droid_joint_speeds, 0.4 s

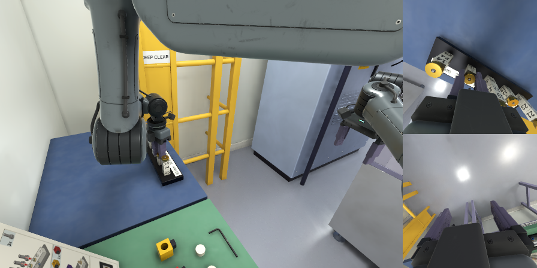R joints -20 8 5 125 32 -108 27, 300 -341 196, 0 0 -100, -87 -50 0, 94. L joints -18 -3 28 106 -75 -84 -159, 260 321 72, -1 0 -100, 44 90 0, 26. Torso joints 667. Base. Camera -324 13 538, 84 20 -50, 25 -97 3

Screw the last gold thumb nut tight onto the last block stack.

[0.00, 0.00, 0.00, 0.00, 0.00, 0.00, 0.00, 0.00, 0.01, 0.02, -0.01, 0.00, -0.04, 0.00, -0.18, 1.00, -0.001, 0.000, 0.000, 0.000]
